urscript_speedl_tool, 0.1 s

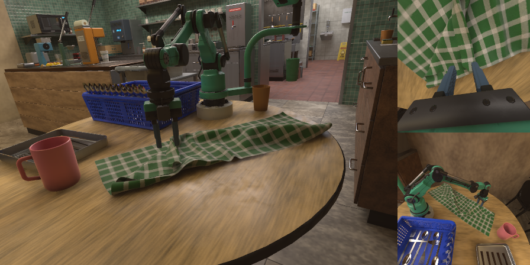R -87 204 486, 0 100 0, 99 0 17, 28. Camera 278, -3 36 93, 100 8 0

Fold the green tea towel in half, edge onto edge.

speedl(in_tool([-0.010, -0.008, 0.002, -0.01, 0.01, 0.11]), a=5)
rq_move(159)
